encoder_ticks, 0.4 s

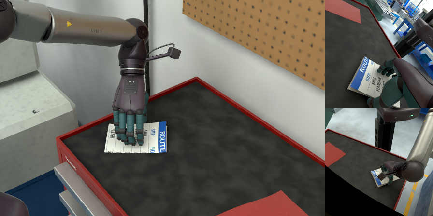R joints -7 78 -57 62 32 93 141, 511 -225 15, -2 -10 -100, -100 0 2, 70, tips 15 2 124, 21 86 126, 4 88 125, -13 91 122, -28 89 109. Torso joints 818. Camera -317 -375 720, 79 9 -60, 12 -99 1
1968,2931,1404,2754,2410,3108,3653,70,15,2,124,21,86,126,4,88,125,-13,91,122,-28,89,109,818

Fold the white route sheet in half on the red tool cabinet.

1962,2927,1403,2773,2410,3095,3648,73,15,5,124,21,89,126,5,95,126,-13,90,121,-27,91,108,818
